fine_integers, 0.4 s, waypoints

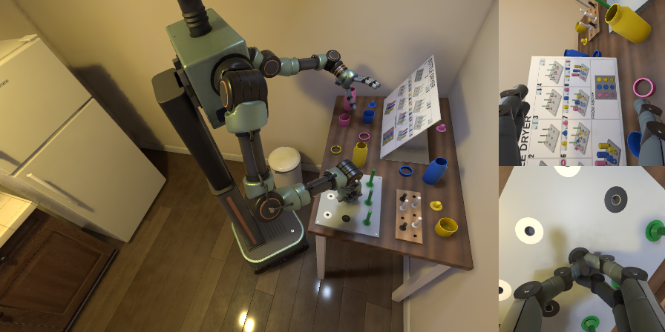R 348 -360 42, 17 6 -98, 98 -12 16, 0, tips 0 -8 144, 12 11 147, -12 -2 143. L 639 -37 216, 16 -89 -44, -35 36 -87, 126, tips 0 75 145, 12 -74 147, -12 -74 147. Base. Camera -36 -754 994, 7 63 -77, 90 -37 -23
34772,-36023,4206,22908,20327,2519,0,0,-800,14404,1152,1058,14698,-1151,-163,14251,63897,-3717,21569,5961,-25509,16399,12610,0,7515,14544,1151,-7395,14659,-1151,-7408,14653,0,0,0

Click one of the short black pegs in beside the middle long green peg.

34692,-36032,4466,22967,20321,2458,0,0,719,13666,1151,-1344,13495,-1151,-735,13905,64015,-3795,21507,5966,-25511,16383,12610,0,7516,14544,1151,-7395,14659,-1152,-7410,14652,4,4,1
